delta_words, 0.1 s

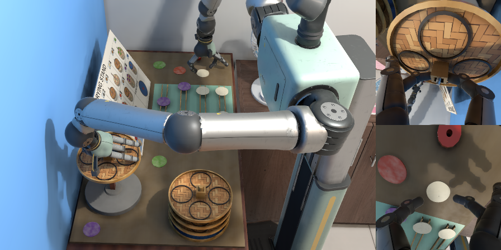R 99 1295 1642, 0 100 0, 91 0 42, 56, tips 0 -38 135, 23 102 129, 0 36 136, -23 102 129. L -217 1113 989, 20 85 48, -98 17 12, 25, tips 0 24 129, 23 -87 141, 0 -19 131, -23 -90 139. Camera 1332, 2 71 71, 100 -2 0

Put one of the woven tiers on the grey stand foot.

R right 0 open 1t500500500i500500500m500500500r500500500 L left 1 down 30 tipaway 0 close 15t500497499i500495497m500505498r500500500
